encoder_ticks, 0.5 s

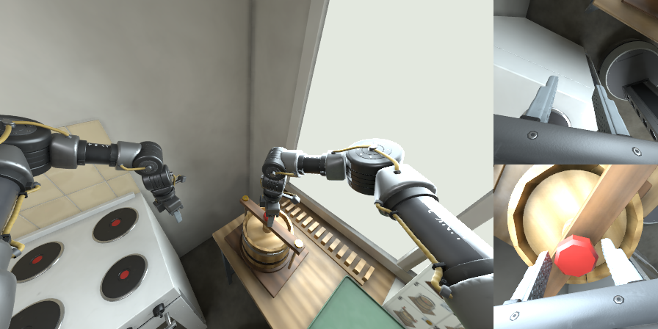R joints 90 2 -111 76 -69 5 71, 552 -48 264, 0 0 -100, -100 -6 0, 64. L joints 103 41 -126 105 -61 2 -63, 500 331 293, 0 0 -100, -56 -83 0, 44. Torso joints 934. Base. Camera 136 8 862, 78 7 -62, 9 -100 0
3073,2073,780,2909,1262,2110,2853,64,3218,2518,617,3245,1351,2075,1336,44,934,0,0,2048

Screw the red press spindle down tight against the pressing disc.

3104,2084,790,2950,1249,2124,2882,64,3220,2518,617,3247,1350,2075,1338,44,934,0,0,2048
